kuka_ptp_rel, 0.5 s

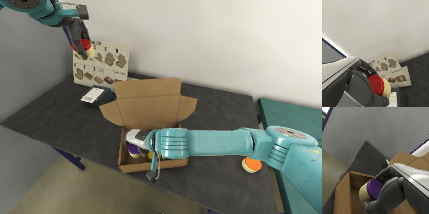R joints 66 16 -88 116 28 -59 46, 363 114 916, 11 18 -98, 49 85 21, 49, tips 16 15 124, 21 79 126, 4 78 125. L joints 133 54 -107 109 67 -77 72, 560 285 1203, 22 5 -97, -94 -26 -23, 47, tips 15 -11 124, 21 -73 125, 4 -74 126. Torso joints 318. Base. Head 4 46. Camera 144 6 1375, 69 5 -72, 7 -100 0

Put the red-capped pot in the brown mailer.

R: PTP_REL {A1 -5.67, A2 -0.15, A3 -3.98, A4 -7.08, A5 -7.15, A6 7.44, A7 0.05}
R: GRIP(33.9)
L: PTP_REL {A1 0.17, A2 0.04, A3 0.08, A4 0.03, A5 0.13, A6 -0.12, A7 -0.08}
L: GRIP(32.4)
SET_torso({t1 -1.0})
